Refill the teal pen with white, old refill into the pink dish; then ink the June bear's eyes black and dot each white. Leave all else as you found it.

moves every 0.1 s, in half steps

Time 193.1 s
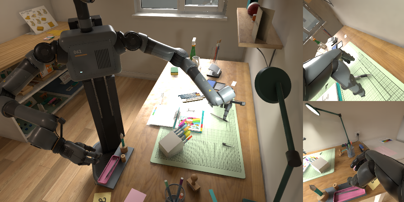C536 R433669391553571547566500425030t516523623i526570625m506570624r487540567e320625441 L605694483500600500458500409088t517507623i528403626m506402625r487460567e537623528

L477424465493530500500t500488500i499506498m500511500
L462444439487552502500t500489500i499507499m500512500
L449462415483572501500t500488500i499511500m500512500
L437472403481584500500t500487500i499512500m500512500
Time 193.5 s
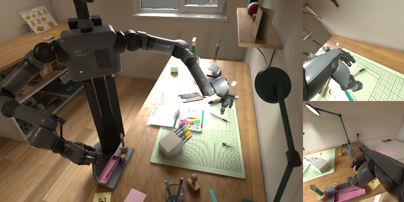C536 R433669392553570547566500425030t516523623i526570625m506570624r487540567e320625441 L597681471499600492429493430060t517492624i527415625m506417625r487460567e539614537

L429474401483588501500t500489500i499512500m500510500e503466530
L426474403485590502500t500491500i500505500m500505500e503468523
L422474408486590501500t500498500i500505500m500503500e501470522
L418474415486590501500t500498500e500474519
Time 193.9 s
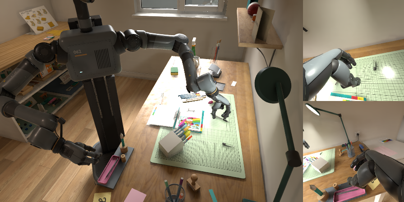C536 R433669392553570547566500425030t516523623i526570625m506570624r487540567e320625441 L581675450490598485401488491039t517481624i526425625m506426625r487460567e539608542

L417472421486590501500m500502500e501474514
L412472430486590501500t500494499i500504499m500504499r500500498e501474510
L405472437484590500500t500499500i500501500m500501500r500499500e501476505
L400472446477586500500i500499500m500499500r500500501e500476507
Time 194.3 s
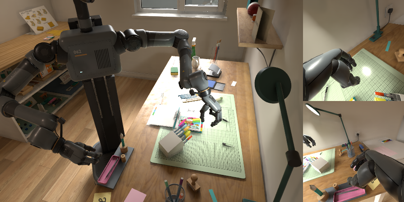C536 R433669391553571547566500425030t516523623i526570625m506570624r487540567e320625441 L561670434480597486417491556033t517478623i526429624m506429624r487460566e539603544

L392474455468584502500r500500501
L383476469461580507500
L378480482454574510500
L389486493453558511500
